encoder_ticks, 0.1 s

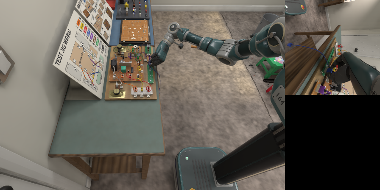R joints -5 39 36 65 -90 87 27, 407 -513 830, 72 0 -69, 0 100 0, 3, tips 16 33 125, 16 59 125, 7 45 63, -11 43 56, -22 42 51. Torso joints 777. Base. Camera 484 217 1550, -3 -57 -82, -100 2 1
1988,2487,2460,2782,1025,3040,2353,3,16,33,125,16,59,125,7,45,63,-11,43,56,-22,42,51,777,0,0,2048

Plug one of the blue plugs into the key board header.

1994,2486,2460,2765,1031,3043,2350,0,20,51,119,18,43,119,7,45,63,-11,43,55,-21,41,52,776,0,0,2048
